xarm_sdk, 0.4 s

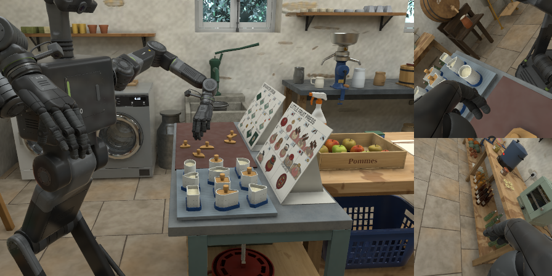R 369 -360 363, 0 0 -100, 100 0 0, 96, tips 15 -12 123, 21 106 124, 4 106 125, -13 107 122, -28 104 102. L 222 482 115, 2 0 -100, -15 99 0, 33, tips 15 -23 124, 24 -71 126, 6 -71 125, -10 -40 66, -22 -40 59. Base. Camera 902 -796 587, -43 85 -32, 89 45 0
right.set_servo_cartesian([368.7, -360.1, 362.7, 180.0, 0.0, 90.0])
right.set_gripper_position(850)
right.move_thumb(15.0, -12.0, 123.1)
right.move_index(21.1, 105.7, 124.2)
right.move_middle(4.0, 106.3, 125.3)
right.move_ring(-12.5, 106.7, 121.6)
right.move_little(-28.1, 104.4, 102.2)
left.set_servo_cartesian([221.6, 482.4, 114.8, -179.8, 0.9, -171.4])
left.set_gripper_position(292)
left.move_thumb(14.9, -22.8, 124.2)
left.move_index(23.9, -70.9, 125.6)
left.move_middle(6.3, -70.5, 125.1)
left.move_ring(-9.9, -40.4, 66.2)
left.move_little(-21.6, -39.6, 59.3)
base.move(0.0, 0.0, 0.0)

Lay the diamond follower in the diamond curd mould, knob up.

right.set_servo_cartesian([369.1, -359.5, 362.8, 180.0, 0.1, 90.0])
left.set_servo_cartesian([208.4, 494.5, 74.8, -180.0, 0.6, -174.6])
left.set_gripper_position(294)
left.move_thumb(15.1, -23.3, 124.2)
left.move_index(24.1, -71.1, 125.6)
left.move_ring(-9.9, -40.5, 65.9)
left.move_little(-21.6, -39.6, 59.1)
base.move(0.0, -0.1, 0.0)
